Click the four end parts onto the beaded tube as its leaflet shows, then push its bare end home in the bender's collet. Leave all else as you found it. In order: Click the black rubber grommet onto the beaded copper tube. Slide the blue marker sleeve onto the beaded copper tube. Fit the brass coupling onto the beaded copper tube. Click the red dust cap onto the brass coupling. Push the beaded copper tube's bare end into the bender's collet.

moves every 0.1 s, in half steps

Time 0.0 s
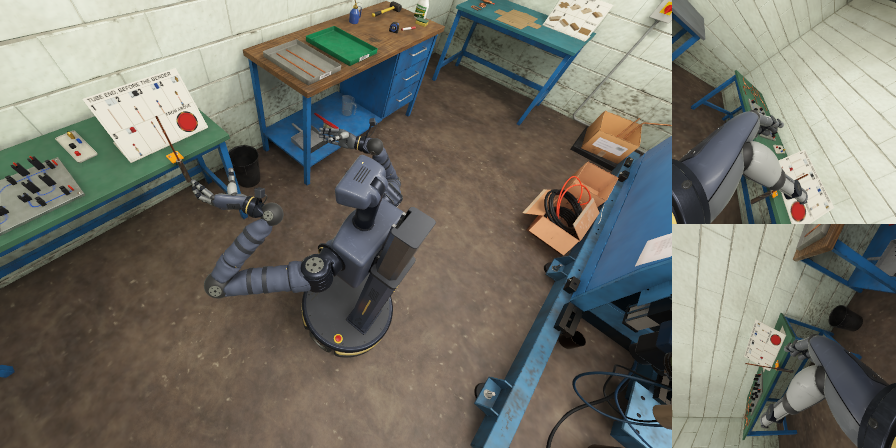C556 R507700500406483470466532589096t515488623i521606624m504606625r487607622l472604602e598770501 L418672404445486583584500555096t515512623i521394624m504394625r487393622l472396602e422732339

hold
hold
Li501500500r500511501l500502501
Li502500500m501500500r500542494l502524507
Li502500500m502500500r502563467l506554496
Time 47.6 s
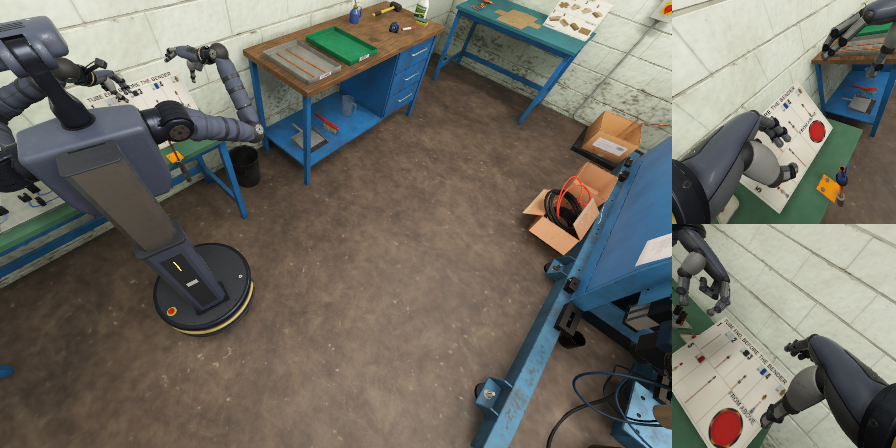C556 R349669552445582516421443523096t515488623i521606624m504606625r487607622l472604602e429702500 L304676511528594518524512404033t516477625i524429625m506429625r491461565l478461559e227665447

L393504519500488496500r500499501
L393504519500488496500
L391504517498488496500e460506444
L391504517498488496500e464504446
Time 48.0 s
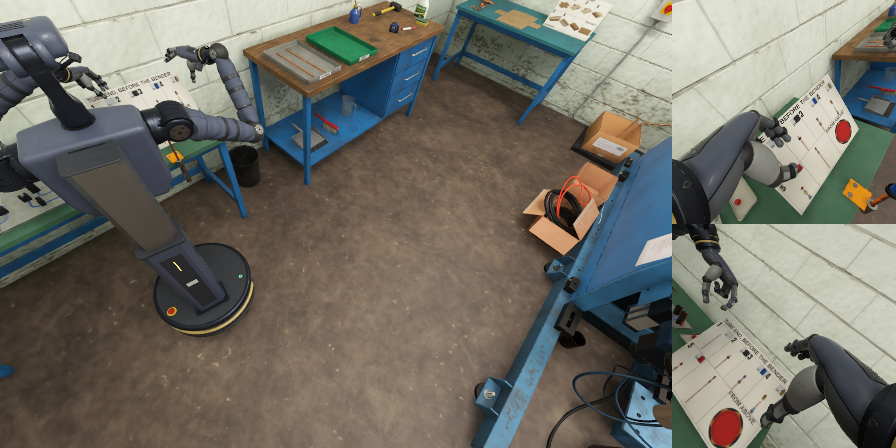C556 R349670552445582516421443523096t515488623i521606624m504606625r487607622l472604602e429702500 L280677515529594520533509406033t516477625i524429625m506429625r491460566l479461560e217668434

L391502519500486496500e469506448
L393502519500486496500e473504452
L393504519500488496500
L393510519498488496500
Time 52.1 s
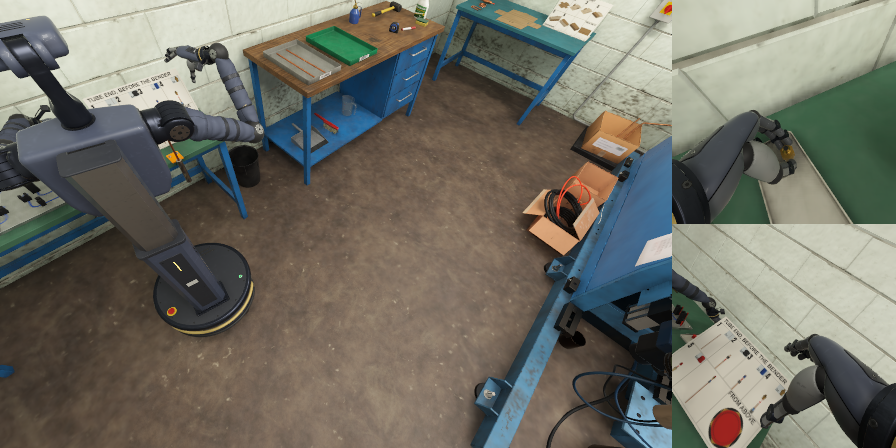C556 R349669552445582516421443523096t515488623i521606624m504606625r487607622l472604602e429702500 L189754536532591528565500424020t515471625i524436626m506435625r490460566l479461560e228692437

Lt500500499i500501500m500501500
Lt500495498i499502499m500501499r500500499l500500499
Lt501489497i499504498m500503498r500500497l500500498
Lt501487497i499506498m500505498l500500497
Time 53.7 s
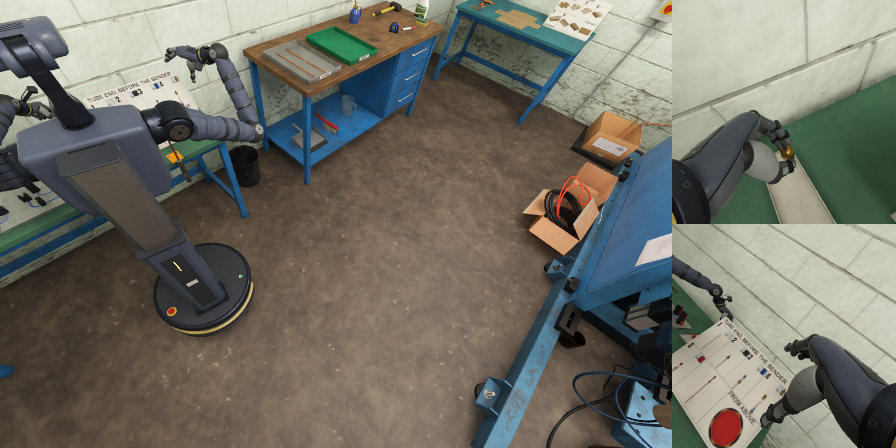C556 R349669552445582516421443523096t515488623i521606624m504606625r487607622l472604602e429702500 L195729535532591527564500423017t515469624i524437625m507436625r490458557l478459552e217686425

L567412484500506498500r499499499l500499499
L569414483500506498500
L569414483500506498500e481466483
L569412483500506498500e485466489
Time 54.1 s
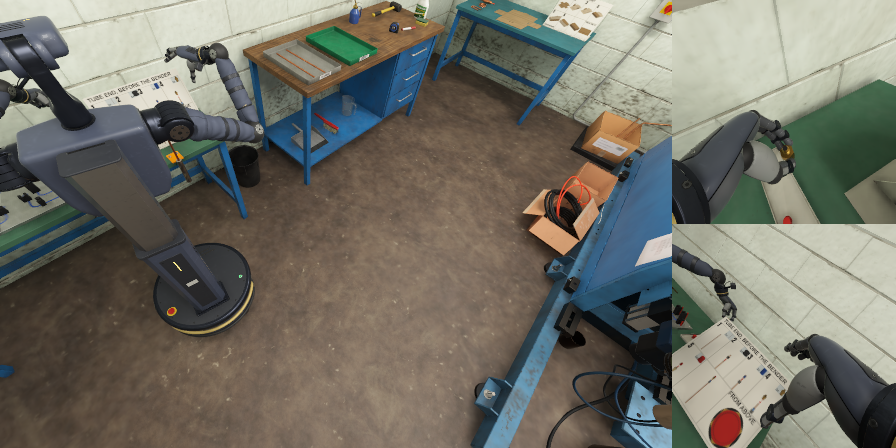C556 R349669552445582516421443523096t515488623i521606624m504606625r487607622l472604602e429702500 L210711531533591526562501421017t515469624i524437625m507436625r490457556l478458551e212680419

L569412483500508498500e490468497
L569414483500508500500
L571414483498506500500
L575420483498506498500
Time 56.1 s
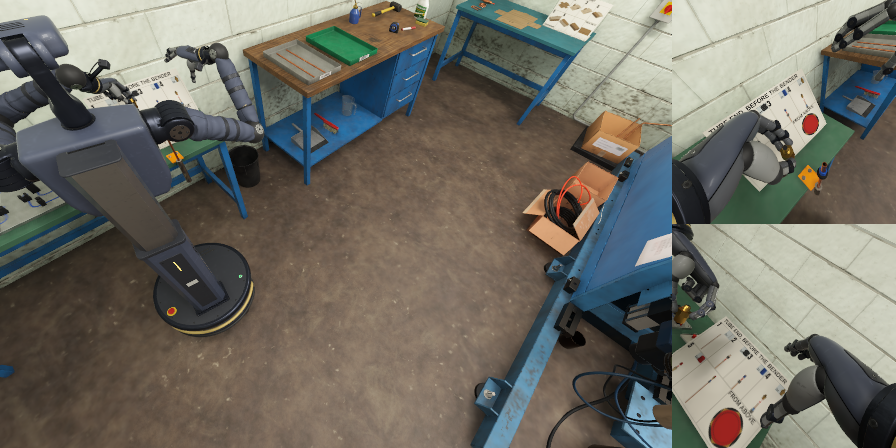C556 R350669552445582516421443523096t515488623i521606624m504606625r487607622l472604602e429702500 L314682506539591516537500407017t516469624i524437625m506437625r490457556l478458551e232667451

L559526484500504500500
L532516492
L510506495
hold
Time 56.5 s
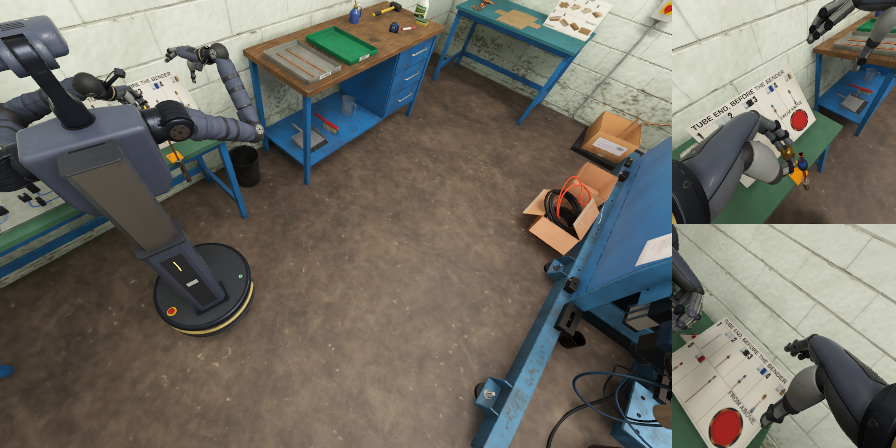C556 R350670552445582516421443523096t515488623i521606624m504606625r487607622l472604602e429702500 L322686504539591515536500407017t516469624i524437625m506437625r490457556l478458551e238669455

hold
hold
L512504507500500502500t500489497
L523508515500500506500
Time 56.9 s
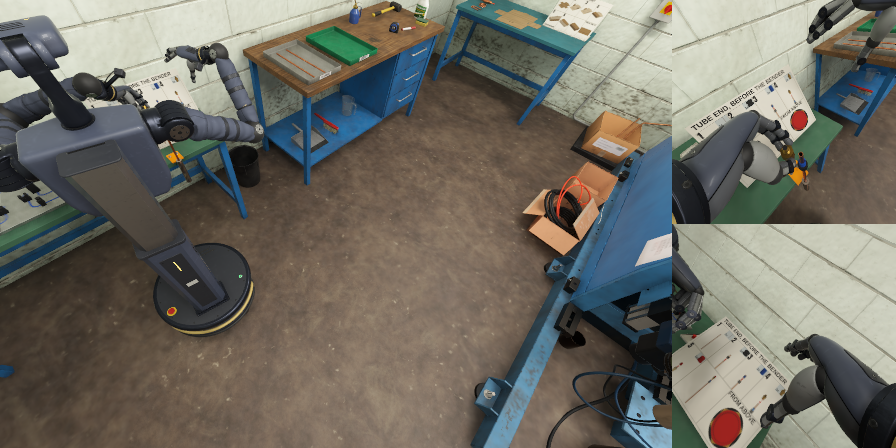C556 R349669552445582516421443523096t515488623i521606624m504606625r487607622l472604602e429702500 L323686505539591515536500407017t516469624i524437625m506437625r490457556l478458551e239669456

L525510514501500508500
L523512511
L512514505502500502500
L502514502
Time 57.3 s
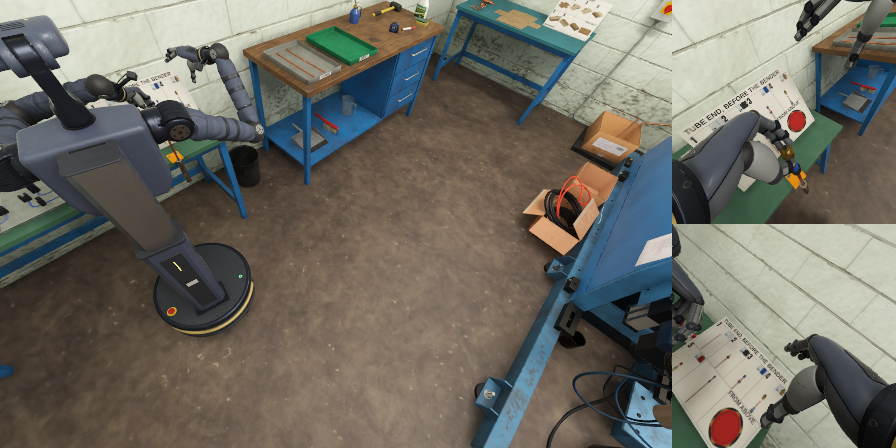C556 R350670552445582516421443523096t515488623i521606624m504606625r487607622l472604602e429702500 L328689507535592515536502407017t515469624i524437625m506437625r490457556l478458551e243669459

L500514500
L500514500
hold
L500504498
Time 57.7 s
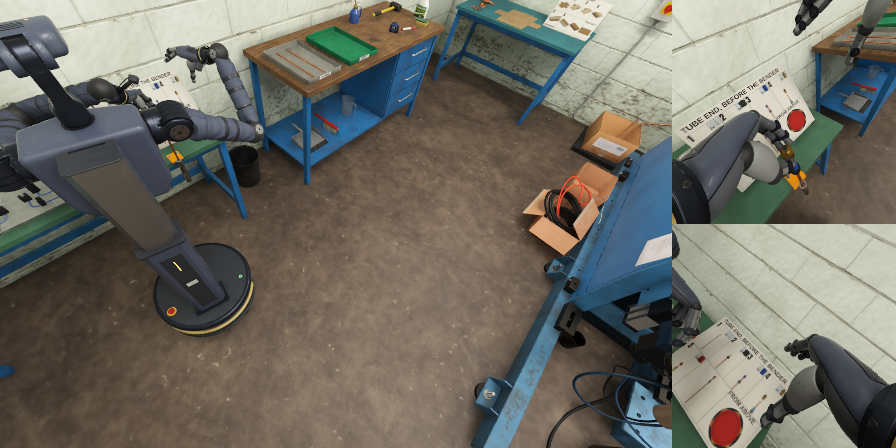C556 R350669552445582516421443523096t515488623i521606624m504606625r487607622l472604602e429702500 L328691507535592516536502407017t515469624i524437625m506437625r490457556l478458551e243670459

hold
hold
L500506500t502485496i498509498m500506498l501500501
L500512500t503474490i497514495m500512495r500500501l501501501e496498498
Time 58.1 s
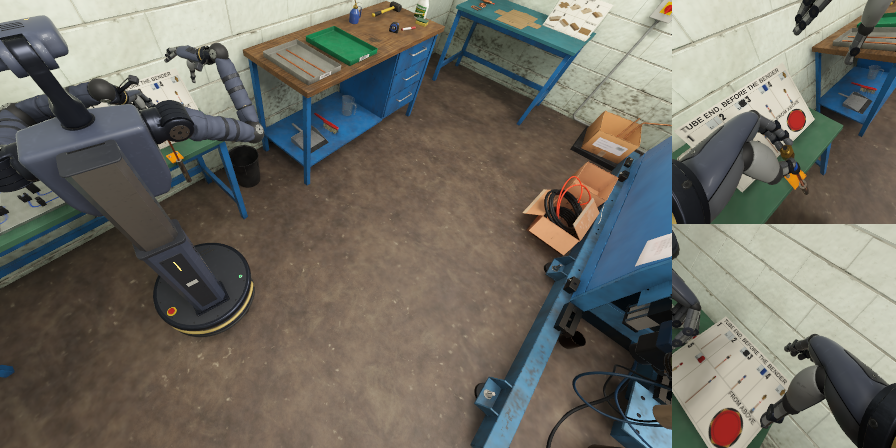C556 R349669552445582516421443523096t515488623i521606624m504606625r487607622l472604602e429702500 L328692507536592516536503407016t516469624i524437625m506437624r490457556l478458551e243671458

L500516500t504464483i497520492m500517492
L498518500i497520492
L498516500r500499499
L498518500m498517492l500499499
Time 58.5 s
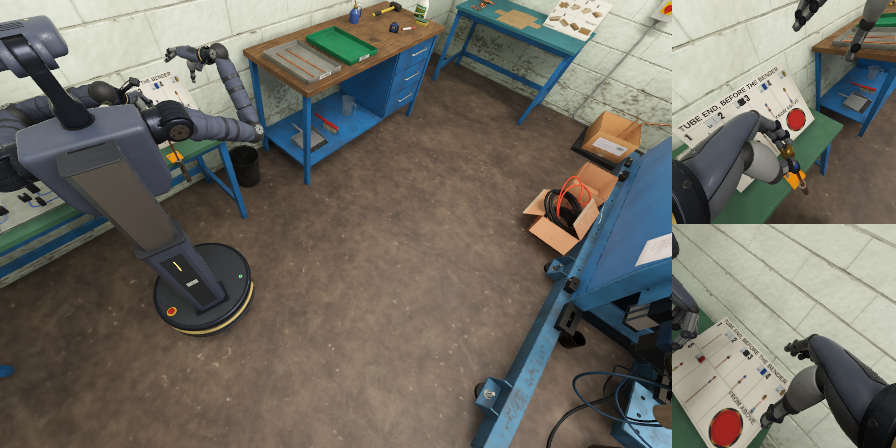C556 R350669551445582516421443523096t515488623i521606624m504606625r487607622l472604602e429702500 L328694507536592517535503407015t516468624i525438625m508437624r490457557l478459552e243671458

L500522500
L500524500
L500528502
L498532502
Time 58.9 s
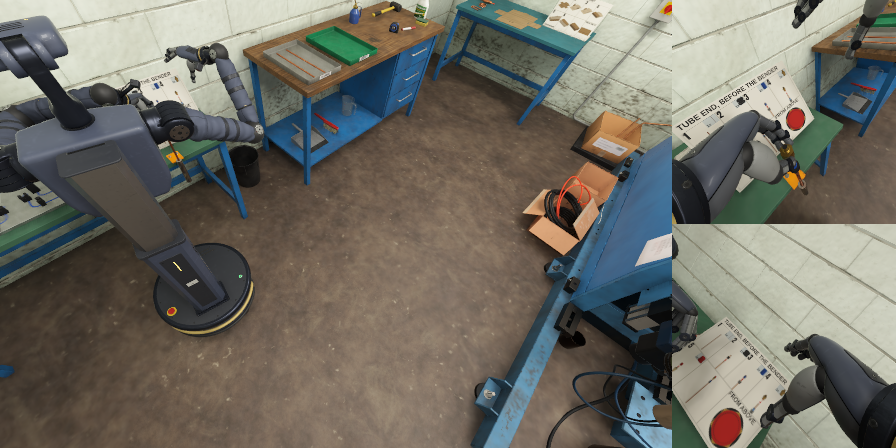C556 R350669551445582516421443523096t515488623i521606624m504606625r487607622l472604602e429702500 L328695507536592517535504407015t517468623i525438625m507438624r490457556l478458551e243672458

hold
hold
hold
hold
L500510502t502471488i496515495m499513496
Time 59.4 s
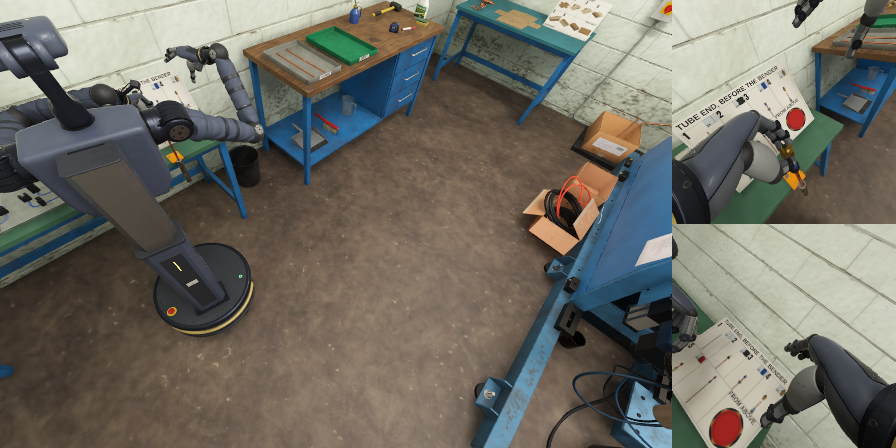C556 R350669551445582516421443523096t515488623i521606624m504606625r487607622l472604602e428702500 L328695507536592517535504407014t517468623i525438625m507438624r490457556l478458551e242672458

L500498500t500479492i497511496m499509497
L500496502t500484495i498509497m499507498
L500494502498500500500t500487496i499507498m500506498
L500492500t501490497i499506498m500504499
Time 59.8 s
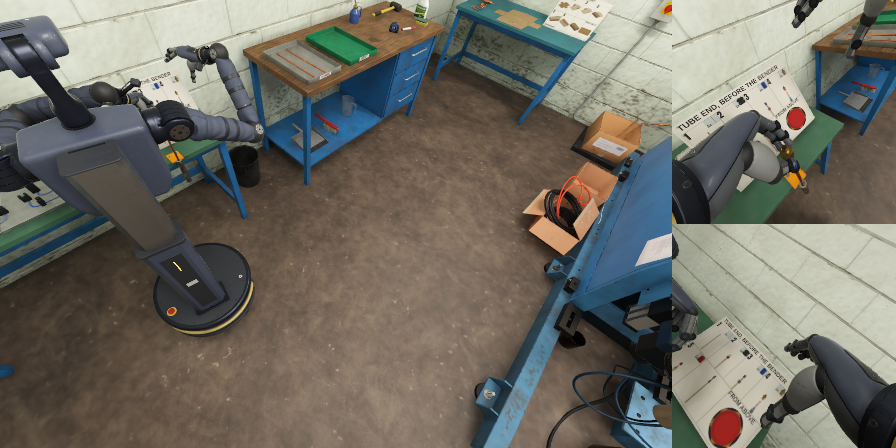C556 R349670552445582516421443523096t515488623i521606624m504606625r487607622l472604602e429702500 L327695508535592515535502407016t516469624i524438625m506437624r490457556l478458551e243671458

L500492498t501491498i499505499m500503499
L500494498t501492498i499504499
Lt501493498i499503499m500502499
Ll500501501
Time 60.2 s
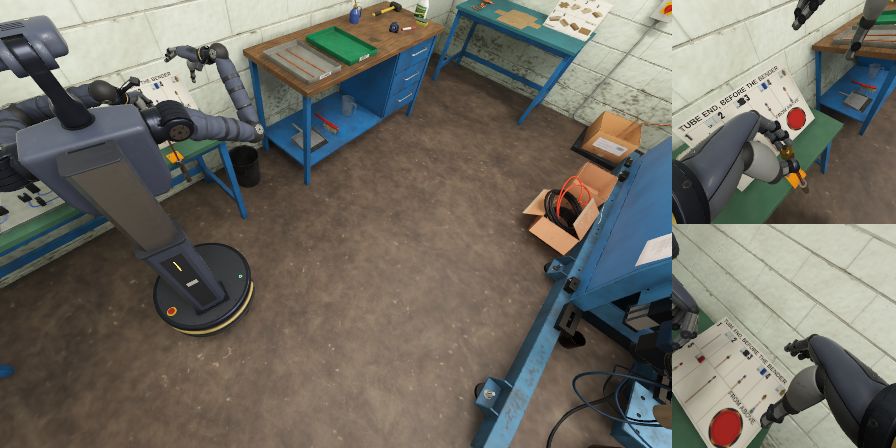C556 R349669552445582516421443523096t515488623i521606624m504606625r487607622l472604602e429702500 L328693507535592515535502407018t516470624i524437625m506437624r490457556l478458551e243671458

Lt501494498r500501501
L500500500t501496499i500502499m500502500
L500504500t500498500i500501500m500501500r500499500l500499500
L500508500t500501500i500499500m500499500r500499499l500499499
L500506498t500502500i500498500m500498500
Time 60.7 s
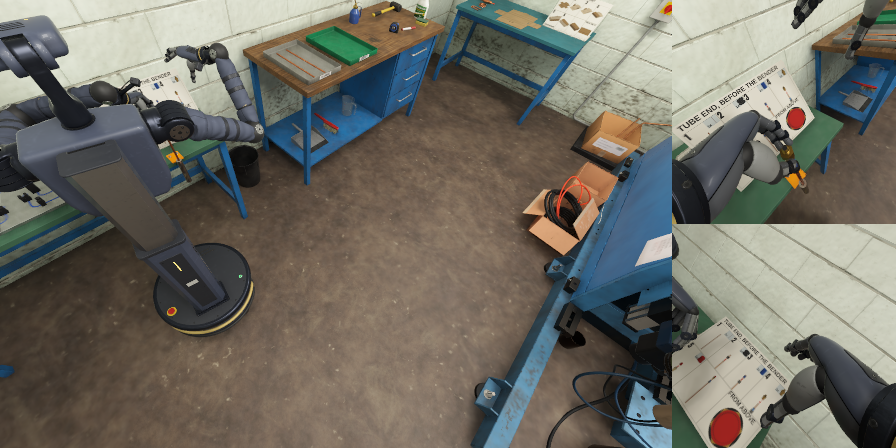C556 R349669552445582516421443523096t515488623i521606624m504606625r487607622l472604602e429702500 L328694507535592515535502406019t516471624i524436626m506436625r490457556l477458551e243671458

L498498498t500503500i500497500m500496500
L498480498t500504500i500496500m500495500
L498454500t500505500i500494500m500496500r500502503l500500501
L490428501r500501503l501502503e500454506
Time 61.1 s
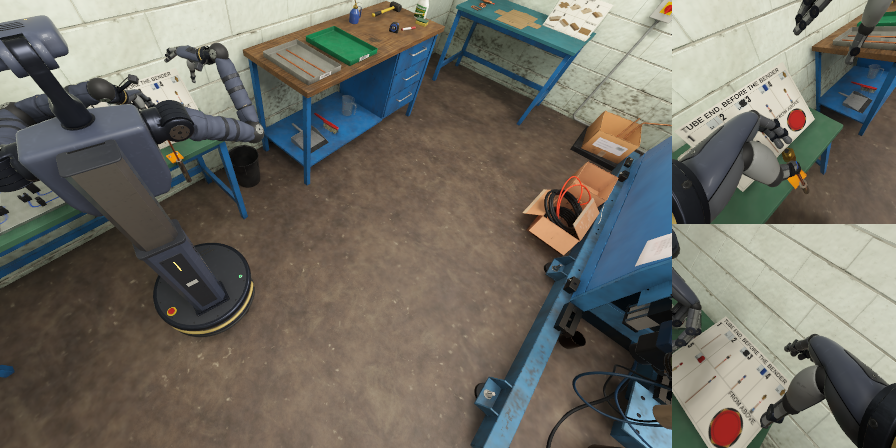C556 R349669552445582516421443523096t515488623i521606624m504606625r487607622l472604602e429702500 L327690507535592515535502407029t516475624i524432625m506431625r490457557l477458551e243669459

L476414500m500498501r500502506l501503506
L444436498498502502500r500501504l501501503
L410470498498502504500l501502503
L394492499498502504500r500500502l501501503
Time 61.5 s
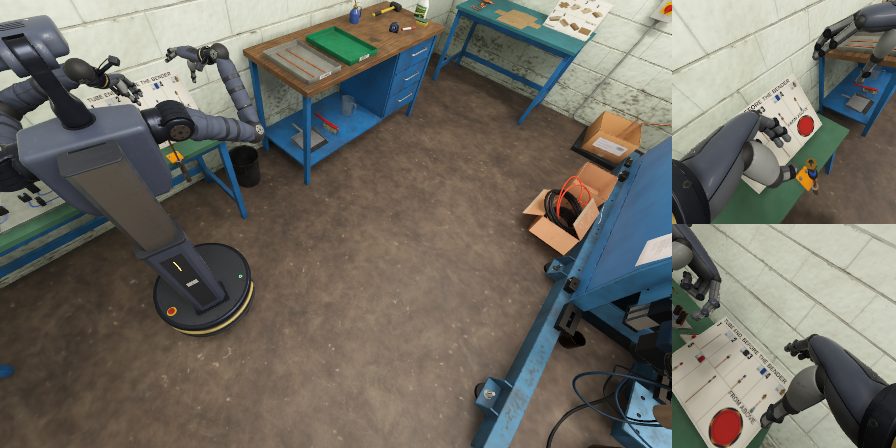C556 R350670552445582516421443523096t515488623i521606624m504606625r487607622l472604602e428702500 L316677507534593515535502406033t515477624i524429625m506429626r490459562l478461556e236662454

L392500499498502504500r500500502
L394502499498502504500r500500502
L396502497498502504500r500500502l500500501
L396504497498502504500e443506428
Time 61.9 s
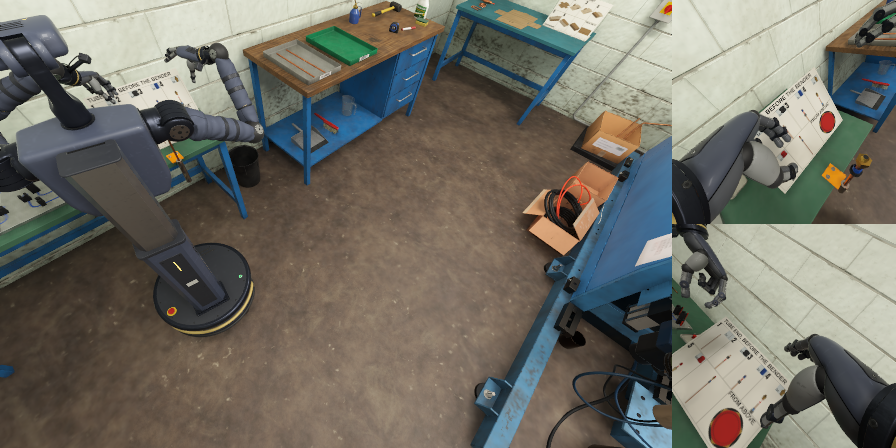C556 R350669552445582516421443523096t515488623i521606624m504606625r487607622l472604602e428702500 L292677507531594513533502406033t515477624i524429625m506429626r490459565l479461559e221665440

L394504499498502506500
L394502499496502506500
L394504499496502504500
L396510499498502504500
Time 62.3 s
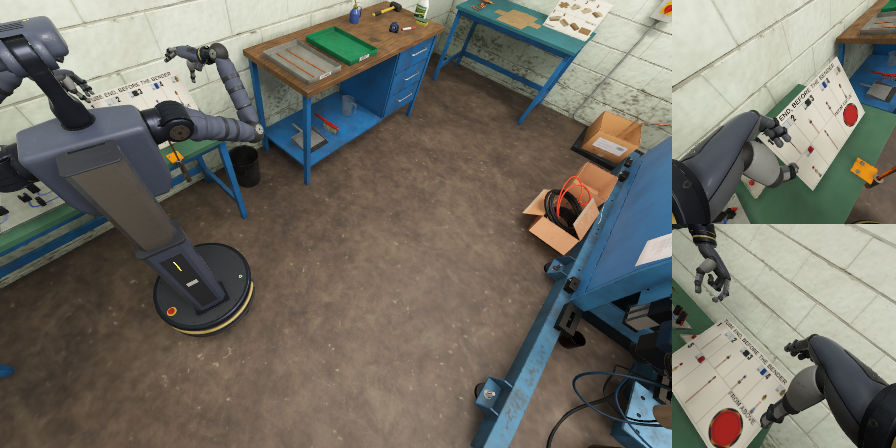C556 R349669552445582516421443523096t515488623i521606624m504606625r487607622l472604602e429702500 L269678506528595510531501405033t515477624i524429625m506429626r490459565l479462559e212667425

L398516499498502504500
L402530498498502504500
L406546498498502504500
L416562499
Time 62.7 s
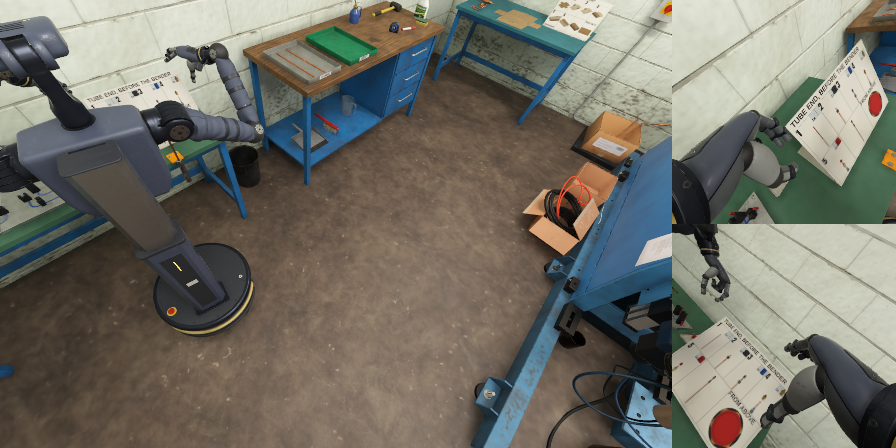C556 R349669552445582516421443523096t515488623i521606624m504606625r487607622l472604602e429702500 L248684506526596508530500404033t515477624i524429625m506429626r490459565l479462559e207670412

L424572499500500504500e491522450
L432580498500500504500
L436582498498500504500
L438586498
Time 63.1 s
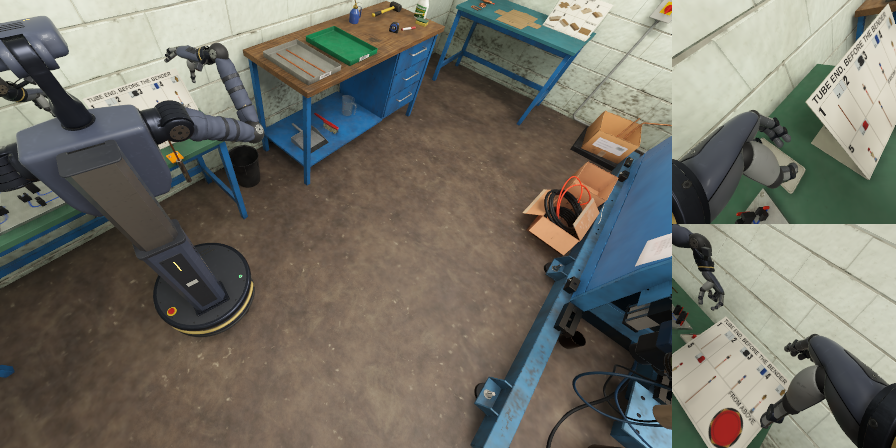C556 R349669552445582516421443523096t515488623i521606624m504606625r487607622l472604602e429702500 L232701505523597507529500404033t515477624i524429625m506429626r490459565l479462559e206676403

L438586500500502502500
L436586500500502504500
L436584498
L438584498498500502500
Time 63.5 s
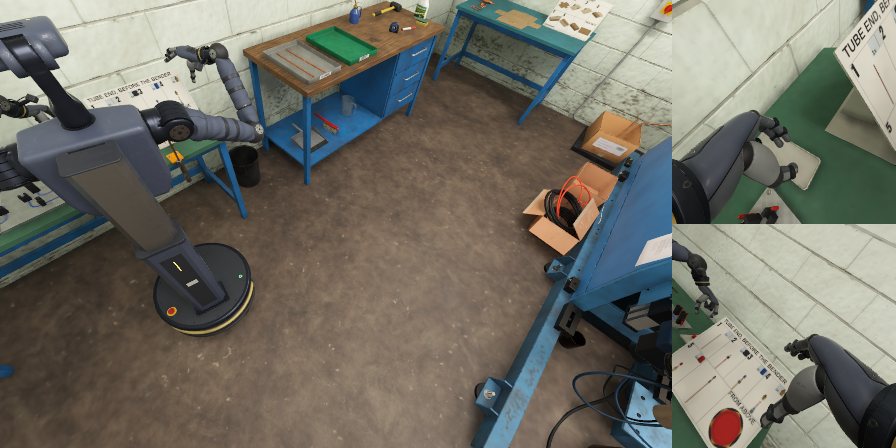C556 R349669552445582516421443523096t515488623i521606624m504606625r487607622l472604602e429702500 L218720505522597507528500404033t515477624i524429625m506429626r490459565l479462559e207682399

L440586500498500502500
L452592501500502504500
L466594500e510526501
L484580499
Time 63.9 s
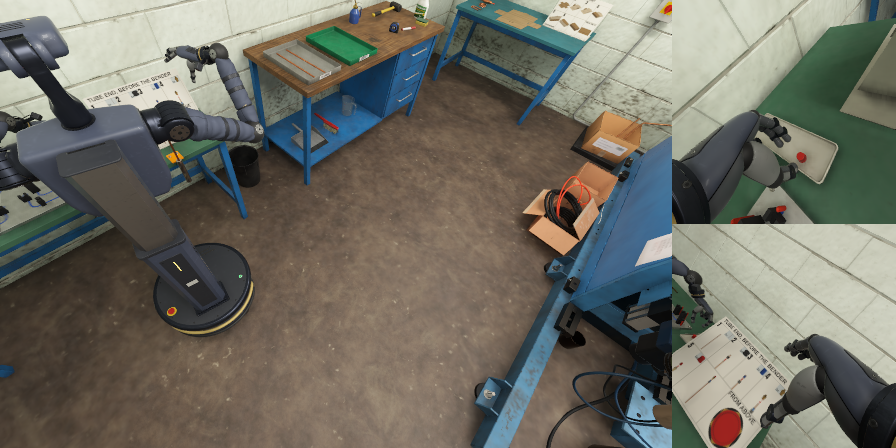C556 R349670552445582516421443523096t515488623i521606624m504606625r487607622l472604602e429702500 L207740505520598505527500404033t515477624i524429625m506429626r490459565l479462559e209688399

L496558498
L502532498
hold
hold
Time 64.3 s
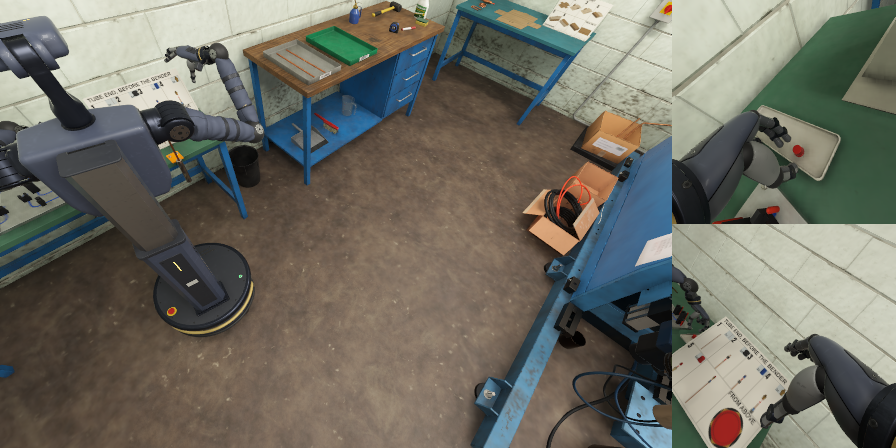C556 R349669552445582516421443523096t515488623i521606624m504606625r487607622l472604602e429702500 L207748505520598506527500404033t515477624i524429625m506429626r490459565l479462559e211691399

hold
L503514508t500499500i500501500m500502500
L505530514t500495499i499503499m500503499r500500499l500499499
L509536515t500499500i500501500m500501500r500501501l500499501
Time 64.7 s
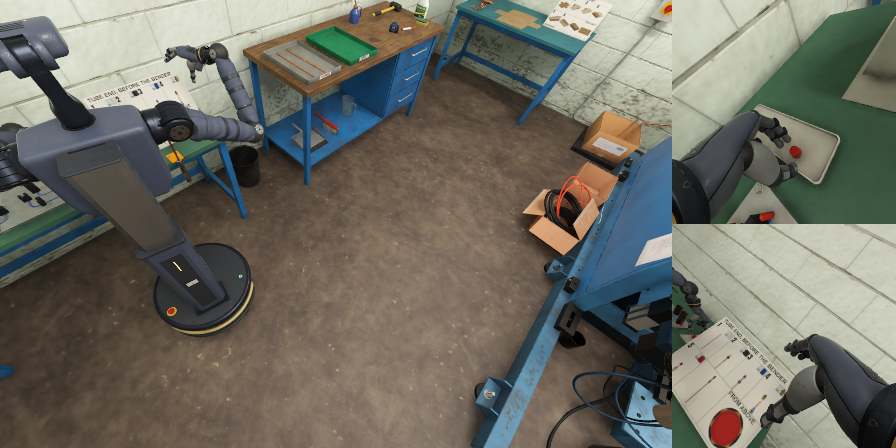C556 R349669552445582516421443523096t515488623i521606624m504606625r487607622l472604602e429702500 L208752507520598506527500404029t516475624i524431625m506431625r490459565l478461559e212693401

L507530512t500496499i500502499m500502499r500500499l500499499
L507526508t499499500i500502500m500502500r500500501l501500501
L506520504t500499500i500501500m500501500l501500500
L504512500t500498500i500501500m500501500r500500498l500500498
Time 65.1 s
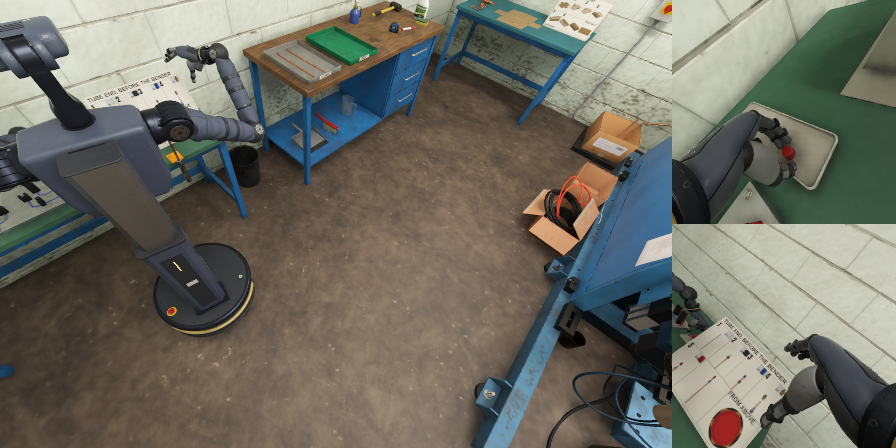C556 R349669552445582516421443523096t515488623i521606624m504606625r487607622l472604602e429702500 L209757508520598506527500404026t515473624i524432625m506433625r490460566l479461559e213695403

L502504500t500501500i500499500r500501500l500500501
Lt500497500i500501500m500502500r500500499l500500499
Lr500499498l500500498
Lt500496500i500502500m500502500r500500497
L498500502t501492498i499505499m500505499r500500497l501500498
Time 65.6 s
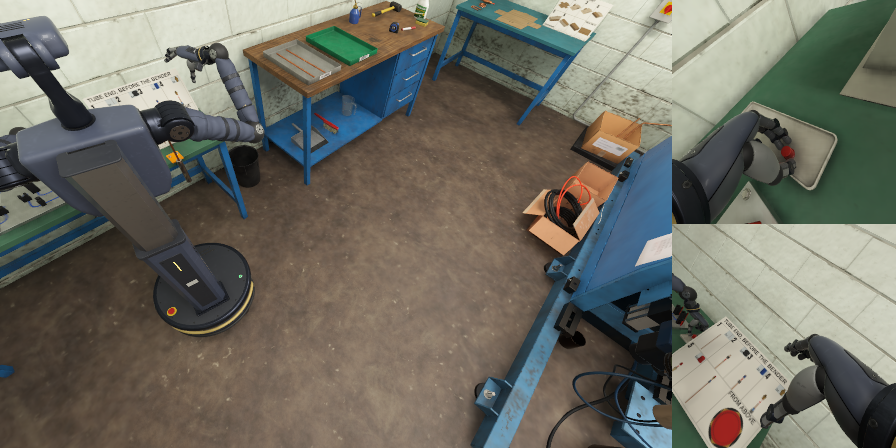C556 R349669552445582516421443523096t515488623i521606624m504606625r487607622l472604602e429702500 L209757508520598506527500404021t515470624i524433625m506435625r490459563l478461557e213696403

L498500504t501491497i499505499m500505498r500500497l501499498
Li500505499m500505499r500500497l501499498
Lt500495499r500500497l500499498
Lr500499497l500500498
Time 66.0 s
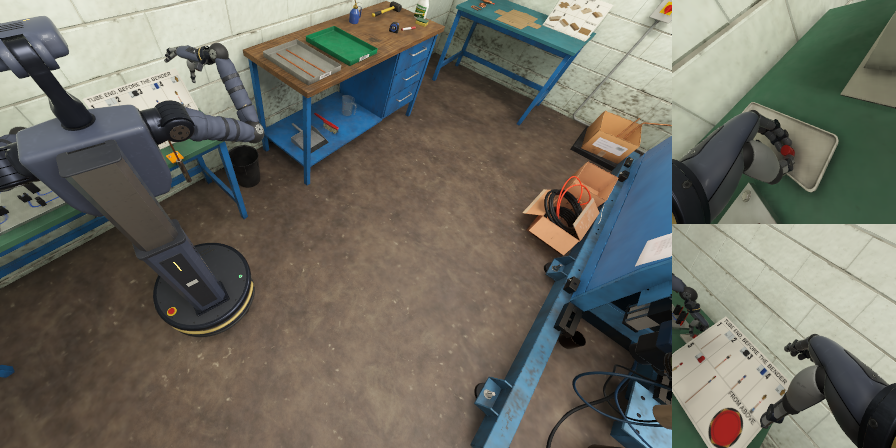C556 R349670552445582516421443523096t515488623i521606624m504606625r487607622l472604602e429702500 L209757509520598506527500404012t516465622i524437624m506439624r490460559l479460554e214696404

Li499503499m500503499l500500498
Lt500494499i499504500m500504499l500499498
Lr499499498
Lt500495499i500503499m500503499r500499499
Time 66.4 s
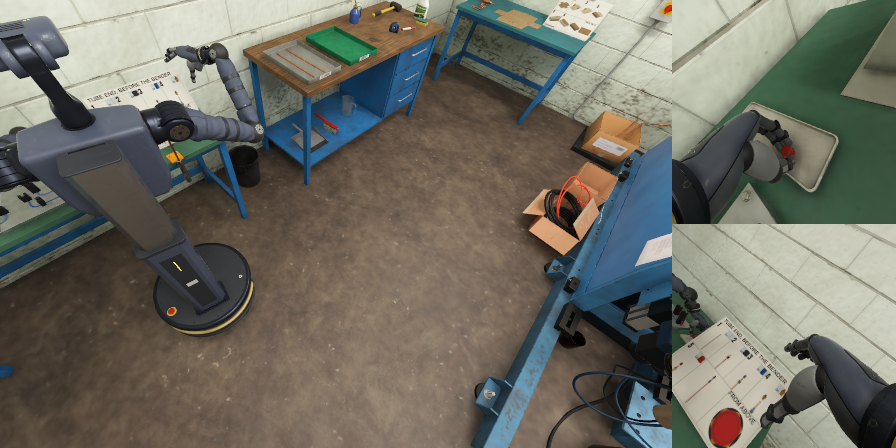C556 R349669552445582516421443523096t515488623i521606624m504606625r487607622l472604602e429702500 L209757509520598506527500404011t516465623i523438625m506439624r490458557l478459552e214696404

Lt500498499i500501499m500501499r500500501l500501500
Lt500501500i500499500m500499500l500501501
Lt500502500i500497500m500497500
Lt500503500i500496500m500496500
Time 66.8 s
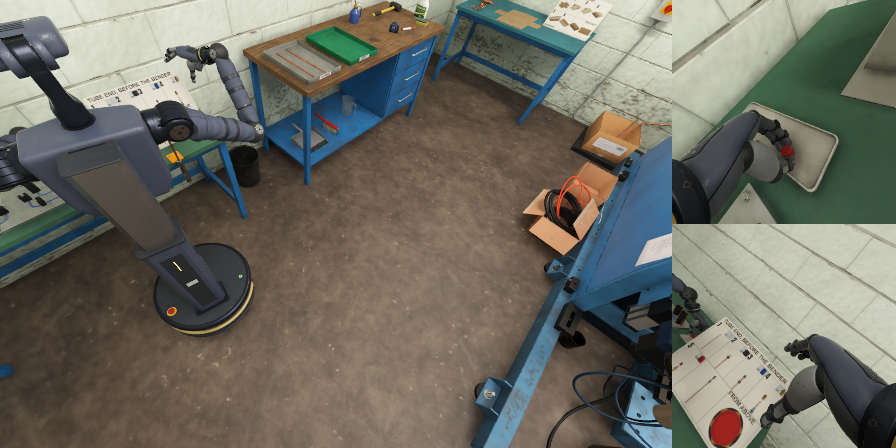C556 R349669552445582516421443523096t515488623i521606624m504606625r487607622l472604602e429702500 L209757509520598506527500404014t516466623i524436625m506438624r490458558l478459552e214696404

Lt500504500i500495500m500495500
Lt500507500i500496500m500494500r500500502l501501502
Lt499507501m500495501r500500504l501502503
Lt499506501i500498501r500501503l501501505
